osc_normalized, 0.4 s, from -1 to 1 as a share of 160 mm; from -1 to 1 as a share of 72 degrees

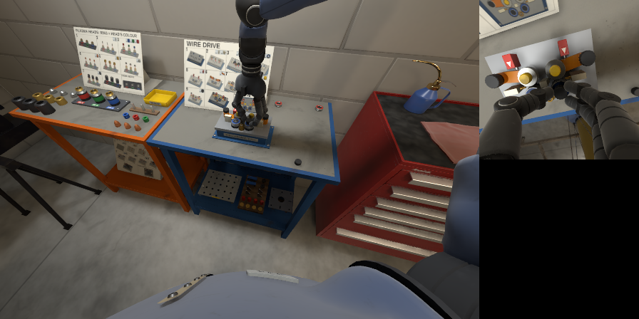R 689 -85 107, 0 0 -100, -60 -80 0, 18, tips 0 -21 176, 15 18 177, -15 22 178. Base. Camera 133 -10 536, 63 -4 -77, -7 -100 0

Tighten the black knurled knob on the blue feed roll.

[-0.006, -0.013, 0.034, 0.001, 0.000, 0.318, 0.76, 0.000, 0.000, 0.000, 0.000, 0.000, 0.000, 0.000, 0.000, 0.000, 0.000, 0.000, 0.000]
